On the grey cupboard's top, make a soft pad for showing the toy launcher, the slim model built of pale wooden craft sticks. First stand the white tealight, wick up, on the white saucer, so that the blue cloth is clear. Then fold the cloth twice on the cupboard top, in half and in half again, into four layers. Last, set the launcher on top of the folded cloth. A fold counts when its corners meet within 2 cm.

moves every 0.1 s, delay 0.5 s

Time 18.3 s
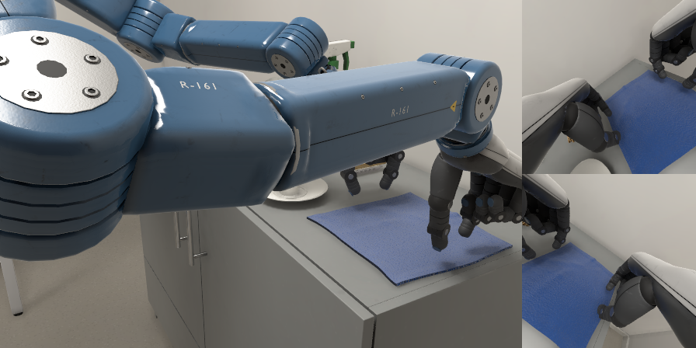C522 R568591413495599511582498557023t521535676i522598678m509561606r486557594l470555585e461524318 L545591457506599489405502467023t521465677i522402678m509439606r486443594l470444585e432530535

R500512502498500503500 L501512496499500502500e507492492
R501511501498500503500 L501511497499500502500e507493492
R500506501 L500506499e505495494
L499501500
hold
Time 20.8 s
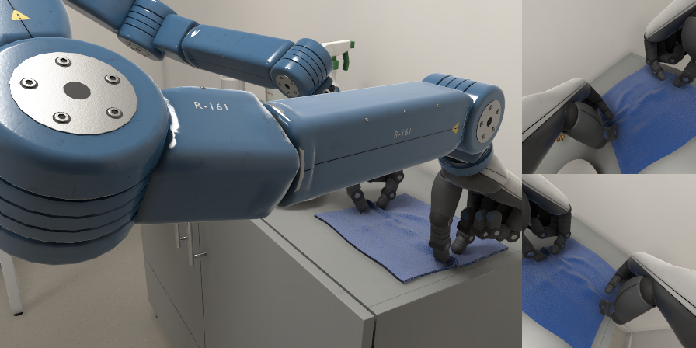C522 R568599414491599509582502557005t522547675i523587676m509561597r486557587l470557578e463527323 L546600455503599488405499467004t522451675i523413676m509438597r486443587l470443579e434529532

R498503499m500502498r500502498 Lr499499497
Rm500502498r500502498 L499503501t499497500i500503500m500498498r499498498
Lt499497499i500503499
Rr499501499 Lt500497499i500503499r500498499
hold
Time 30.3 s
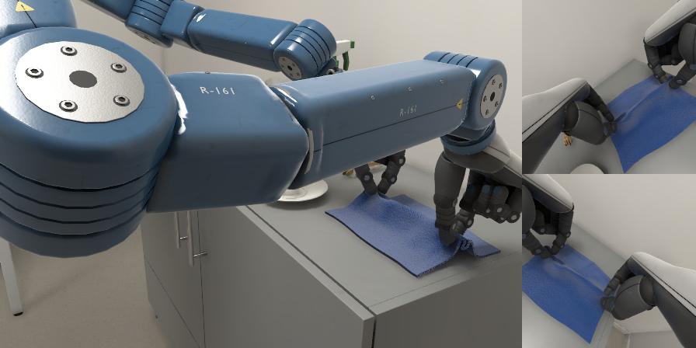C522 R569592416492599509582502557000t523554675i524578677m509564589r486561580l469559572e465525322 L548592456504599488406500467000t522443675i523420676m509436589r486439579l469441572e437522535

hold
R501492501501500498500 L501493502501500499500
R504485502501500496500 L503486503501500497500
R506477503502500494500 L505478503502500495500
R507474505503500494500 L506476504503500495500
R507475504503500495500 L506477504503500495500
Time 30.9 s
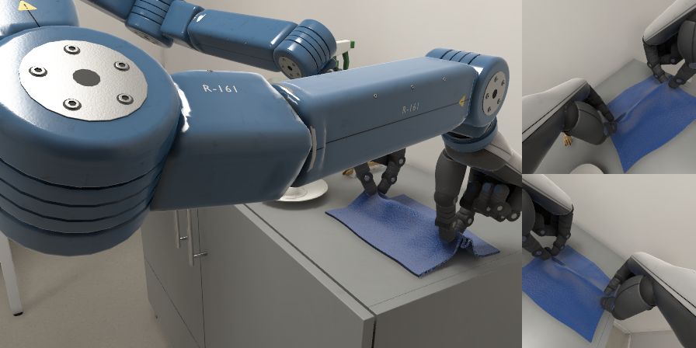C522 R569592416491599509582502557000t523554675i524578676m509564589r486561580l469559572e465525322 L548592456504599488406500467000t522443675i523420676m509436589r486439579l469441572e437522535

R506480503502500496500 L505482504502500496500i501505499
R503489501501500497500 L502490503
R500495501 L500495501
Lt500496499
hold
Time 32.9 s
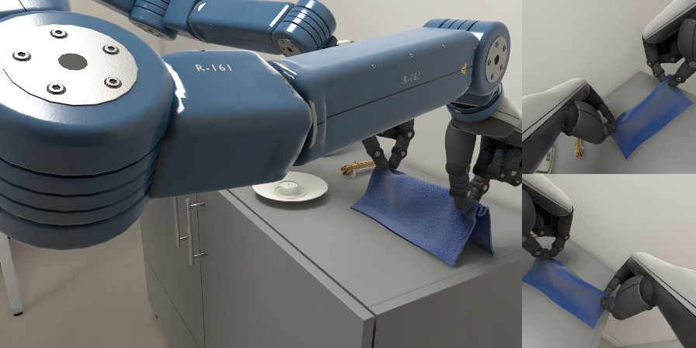C522 R574579419502599514582491557000t523554675i524579676m509564589r486561580l469559572e464523320 L553580458514599493406511467000t522442675i524421677m509436589r486439579l469441572e439518537

R501492501 L501492502
hold
hold
hold
hold
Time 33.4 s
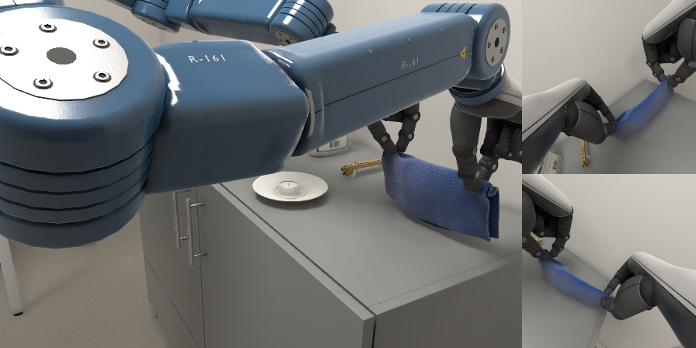C522 R577571420510598518581482556000t523555675i524579676m509564589r486561580l469559572e464522319 L556572460521598497407519468000t522442675i524421677m509436589r486439579l469441572e440514539

hold
hold
L499498500
hold
hold
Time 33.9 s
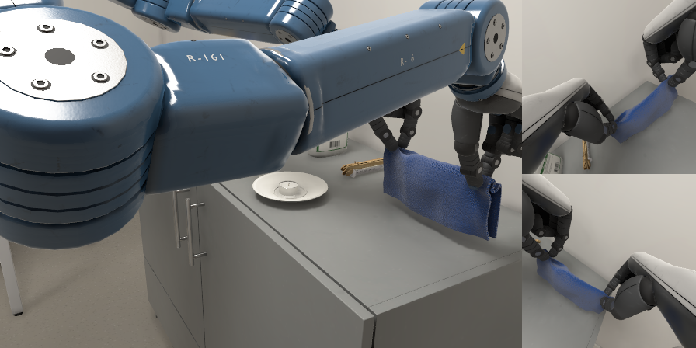C522 R578571420511598518581481556000t523555675i524579676m509564589r486561580l469559572e464522319 L556572460522597497407520468000t522442675i524421677m509436589r486439579l469441572e440514539

hold
hold
hold
hold
hold
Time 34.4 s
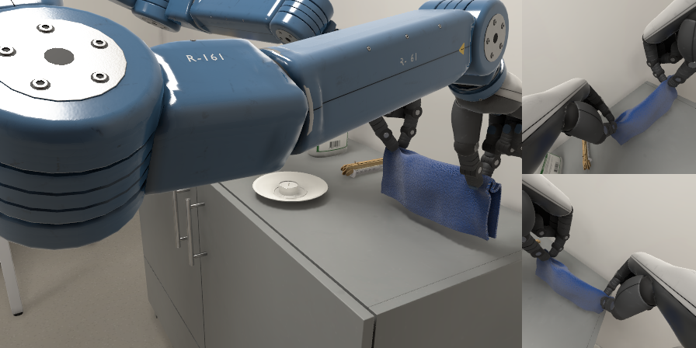C522 R578571420511598518581481556000t523555675i524579676m509564589r486561580l469559572e464522319 L556572460522597497407520468000t522442675i524421677m509436589r486439579l469441572e440514539

hold
hold
hold
R491505496502500496500 L491505497502500496500
R483513492504500492500 L482513493504500492500
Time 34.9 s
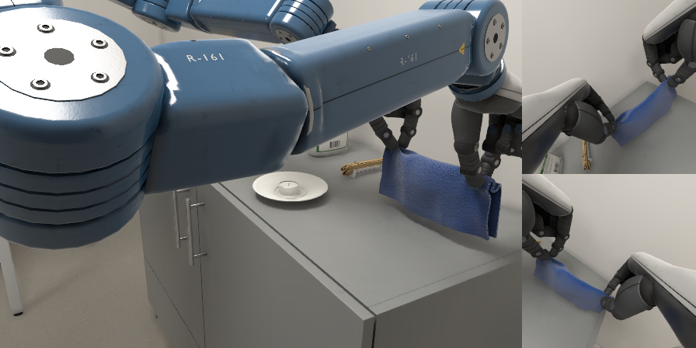C522 R578571420511598518581481556000t523555675i524579676m509564589r486561580l469559572e464522319 L556572460522597497407520468000t522442675i524421677m509436589r486439579l469441572e440514539

R475521487505500489500e470495474 L473520487505500489500
R472521485505500488500e472486471 L471521485506500489500
R470522484505500489500e473484473 L469523484506500489500
R468524485505500490500e470495479 L469524484505500490500i500504499e480536488
R468524486505500491500 L468524484505500491500e471548483
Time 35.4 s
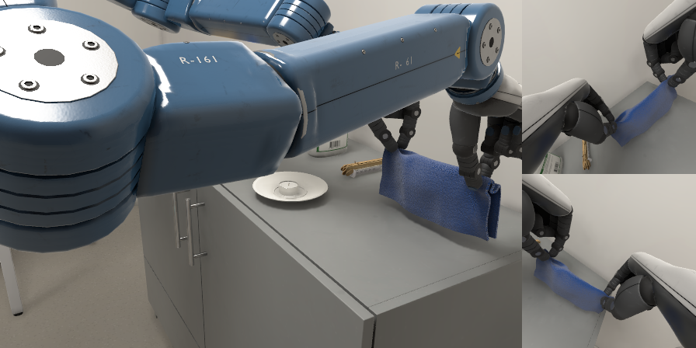C522 R574574419517596521579474555000t523555675i524579676m509564589r486561580l469559572e459522315 L553575459528596500409527469000t522442675i524421677m509436589r486439579l469441572e439517540

R471521488504499493500 L472521487504500492500t499504502i499495502m499502517r500504515l501504512e473543483
R482512493 L483511493t499502502i499498502e486522489
L494504498i499500502r500502511
R500499501500500500500 Lt500497501i500504501
Li501506500
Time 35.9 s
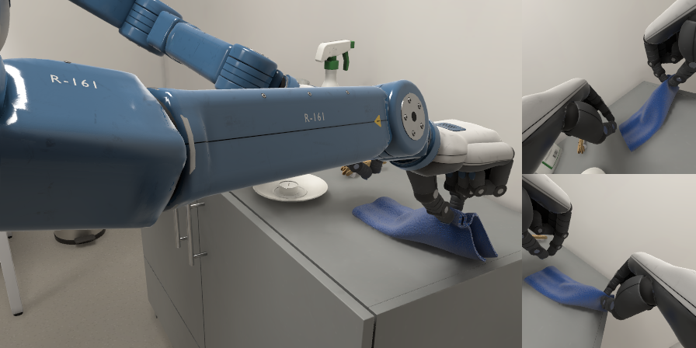C522 R562584412533590529573457552000t522555675i524579677m509564589r486561580l469559572e442520303 L540585452543590508414543472000t522441674i524423676m509436589r486439579l469441572e430533537

Lt500497499i501505498m500500499
L498498500t501492498i502509497m500500497r500500497l500499498
R498498500 Lt500494498i501506498m501501495r500500496l501499496
Lm501500495r500500496
Lm500500496r500500497l501500498
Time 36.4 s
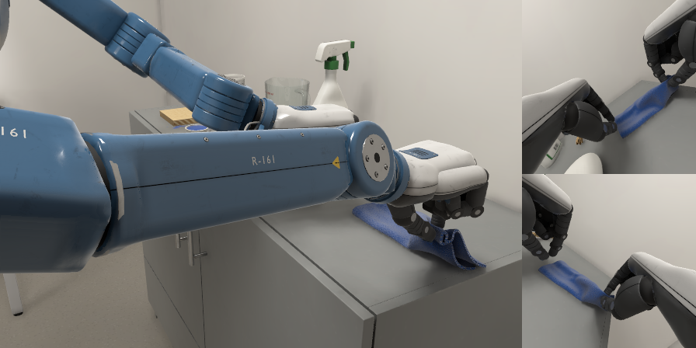C522 R558587411535588531572453552000t522555675i524579677m509564589r486561580l469559572e436523303 L537588450547588510416548473000t521442677i523423679m508438606r486443594l470445584e426538535

L502499501499500502500t500500499i500501499m500500499l500500499
L507498502498500505500t500510500i499491500m500500503r500500502l500500502
L513497504496500509500t500518500i498480501
L517497505494500512500t500517500i498483500m500500503r500500503
L520497506492500514500m500500503r500500503l500500502e513485494
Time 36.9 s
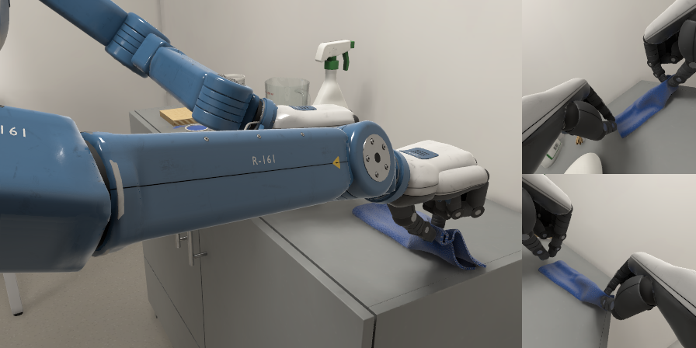C522 R558587410535588531572453552000t522555675i524579677m509564589r486561580l469559572e436523302 L537588450547588510416548473000t521441677i523424679m509438599r486443589l470444580e426538535

L522497506492500515500l500500502e518477495
L521497506492501514500e524469496
L519497506493501513500e524467496
L515496505494500510500l500501501e519471496
L510496504496500508500e514478494
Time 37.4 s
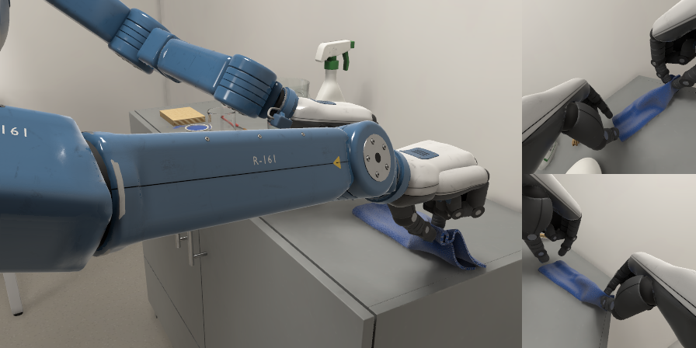C522 R558587410535588531572453552000t522555675i524579677m509564589r486561580l469559572e436523303 L543589452532595503410531470016t521460676i522407678m509438604r486443592l470444583e429535533

L505497502e508487495
L501497501499500501500
Lt500499500
hold
hold
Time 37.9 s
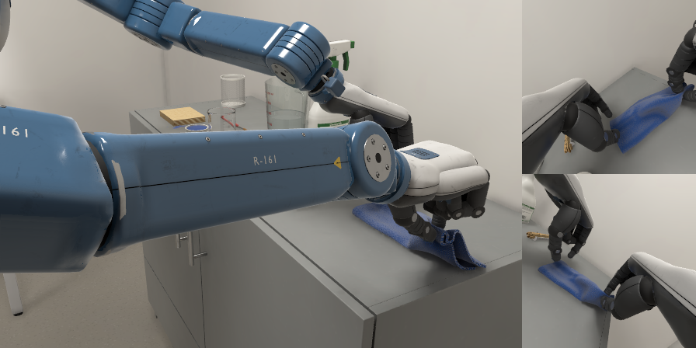C522 R558587410535588531572453552000t522555675i524579677m509564589r486561580l469559572e436523302 L551589453512599492406508468018t521461676i522406678m509438605r486443594l469445585e438521532

L498506500t500502500i500498500
L498514500
L497519499
L497516499
L497509499
hold
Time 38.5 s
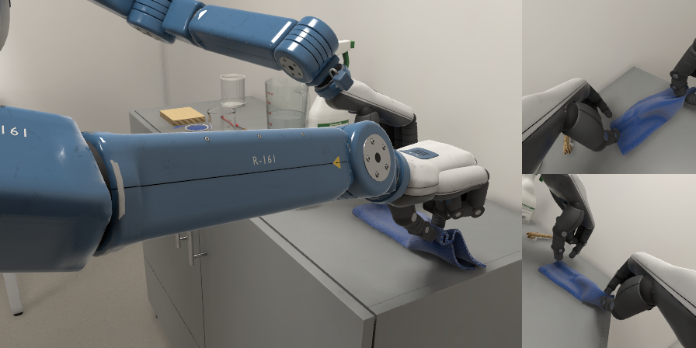C522 R558587410535588531572453552000t522555675i524579677m509564589r486561580l469559572e436523302 L552589453510599491406507468017t521460676i522406678m509438605r486443594l469445585e439520532

L499498501
Li500501500
hold
hold
hold
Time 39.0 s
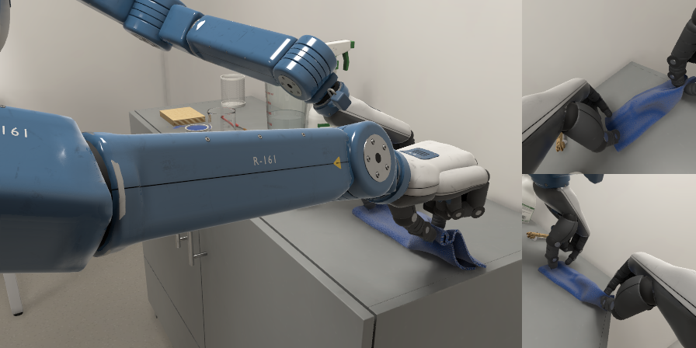C522 R558587410535588531572453552000t522555675i524579677m509564589r486561580l469559572e436523302 L551596453510599491406507468020t521462676i522404678m509438605r486443594l469445585e437523530

L499500500
L499501500
L499501500
L498501500
L498501500
L499502500t500499501i499502500
L499502500
L499502500t501494499i501507499m500500499r500500498l501499498
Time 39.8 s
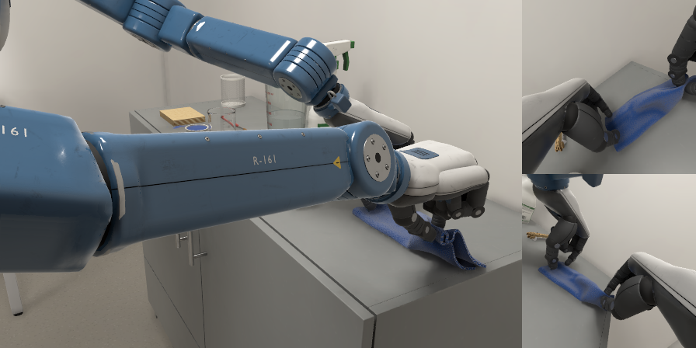C522 R558587410535588531572453552000t522555675i524579677m509564589r486561580l469559572e436523302 L552597453510599491406507468019t521462676i522405678m509438605r486443594l469445585e437524530

Lt501488497i502513497m500500495r500500496l501499496
L499501501t501488497r500500496
Lt500495499i500505499m500500495r500500496l501499496
Lt500501500i500499500m500500496r500500496l501499496
L498500500t499503501i499498501m500500496r500500496
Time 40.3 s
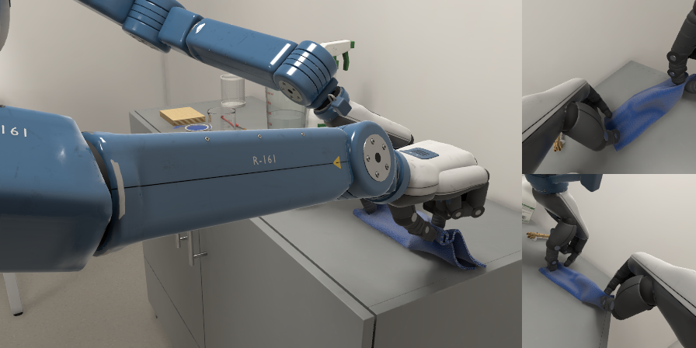C522 R558587410535588531572453552000t522555675i524579677m509564589r486561580l469559572e436523302 L552598453510599491406507468016t521460677i522408678m509438605r486443593l470445584e437524529

L498501500i499497501m500500496r499499497l500499497
Lt500503501i499497501m499499499r499498498l500500499
L499501501m499500501r499499501l500500501
Lt500503501m500500503r500500502l500501502
Lm500501504r500500503l500501503
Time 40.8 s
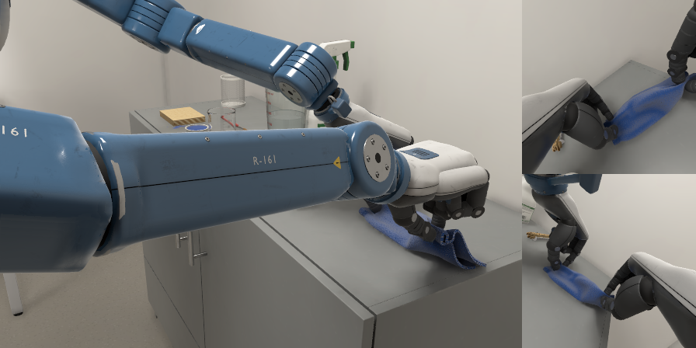C522 R558587410535588531572453552000t522555675i524579677m509564589r486561580l469559572e436523302 L552598453511599491406507468004t522452675i523416676m510438597r486443586l470443578e437524529

Lm500500504r500500503l501501503
Lt500501501m500500503r500500503
Lt500497500i500504500m500499500r500499500l501500500
Lt500494499i501507499m500500496r500499496l500499497
Lt501490497i502511497l501499497
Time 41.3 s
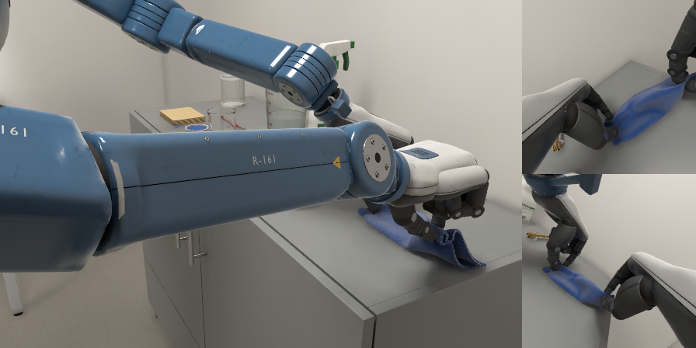C522 R558587410535588531572453552000t522555675i524579677m509564589r486561580l469559572e436523302 L552599453511599491406507468006t522453675i522414677m509438598r486442587l469443579e437524529

Lt501490497i502511497m500500496r500499496l501499497
Lm500500496r500499496l501499497
L498501500m500500496l500499497
Lt500492498m500500496r499499496l500499497
Li501508497m500499497l500499497
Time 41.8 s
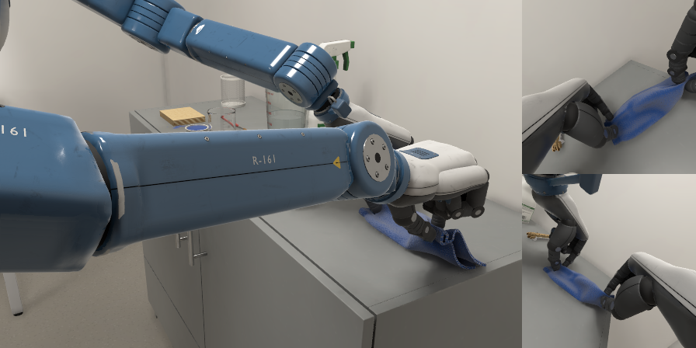C522 R558587410535588531572453552000t522555675i524579677m509564589r486561580l469559572e436523302 L552599453511599491406507468000t522449675i523419677m509438597r486442586l470443578e437525529

Lm500499497r499499497l500499498
Lt500492498m500498498r500498498
hold
hold
hold
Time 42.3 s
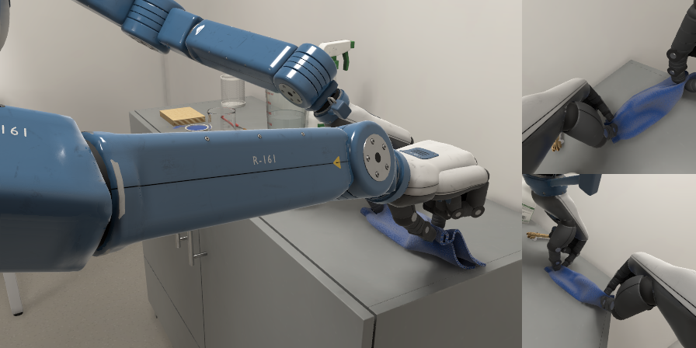C522 R558587410535588531572453552000t522555675i524579677m509564589r486561580l469559572e436523302 L552599453511599491406507468000t522448675i523420676m510438591r486440581l469441573e437525529

R504494504499500503500 L499493501
R510488508497500506500 L499484502
R518481512495500508500 L500474503
R520479512494500509500e542476509 L500468504
R521476511495500509500e537485513 L502465505502500498500
R519475512496500508500e533492516 L503465507503500496500
R520476512496500508500e531496518 L504467508503500495500
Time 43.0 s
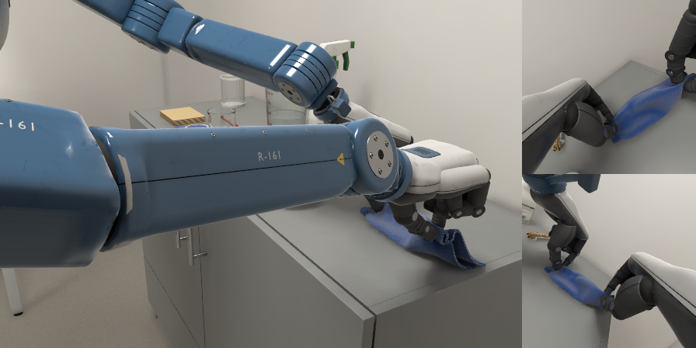C522 R560586412532590530573456552000t522555675i524579677m509564589r486561580l469559572e441520303 L552596453511599491406507468000t522447675i523420676m510436589r486439579l469440572e437524530

R520477512497500507500 L505468510503500494500
R518480511497499506500 L504472508503500495500e505486506
R513484509498499505500 L503478507502500495500
R507490505 L501486504
R501495501
